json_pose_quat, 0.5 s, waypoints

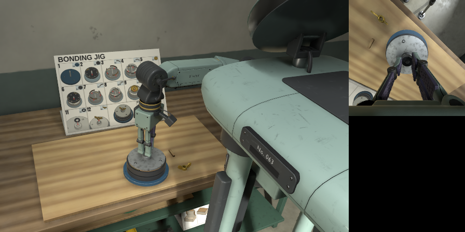R 483 180 113, 0 1 -100, -65 76 0, 23. Base. Camera -271 462 726, 77 -37 -52, -39 -92 8
{"arm": {"position": [0.483, 0.180, 0.113], "rotation": [0.002, -0.344, 0.939, 0.002], "gripper": 0.023}, "base": [0.000, 0.000, 0.000]}

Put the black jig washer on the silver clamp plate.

{"arm": {"position": [0.483, 0.180, 0.103], "rotation": [0.001, -0.343, 0.939, 0.002], "gripper": 0.018}}
